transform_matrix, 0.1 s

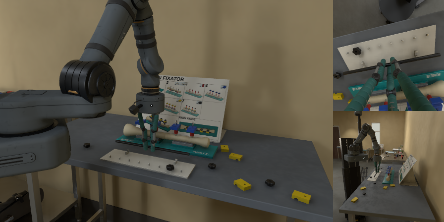R 446 131 904, 0 0 -100, -95 31 0, 17. Base. Camera 109 -679 1273, 43 87 -26, 90 -44 2
matrix: -0.306 -0.952 0.001 0.446 -0.952 0.306 0.002 0.131 -0.003 -0.001 -1.000 0.904; gripper: 0.017
base: 0.000 0.000 0.000

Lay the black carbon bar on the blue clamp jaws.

matrix: -0.307 -0.952 -0.001 0.459 -0.952 0.307 0.000 0.143 0.001 0.001 -1.000 0.947; gripper: 0.010
